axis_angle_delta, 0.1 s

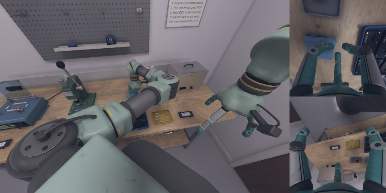R 378 -63 297, 0 0 -100, 0 100 0, 142, tips 0 -82 147, 71 41 147, -71 41 147. L 500 408 60, 0 0 -100, -29 -96 0, 22, tips 0 21 147, 17 -10 147, -14 -8 147. Camera 95 46 595, 57 39 -72, 56 -83 0

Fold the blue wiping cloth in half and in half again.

right position: 0.0 0.0 0.0; rotation: 0.35 -0.94 0.01 0.1
left position: -1.4 0.5 5.3; gripper: 3.9; thumb: 0.0 0.7 0.0; index: 0.7 -0.4 0.0; middle: -1.0 -0.6 0.0
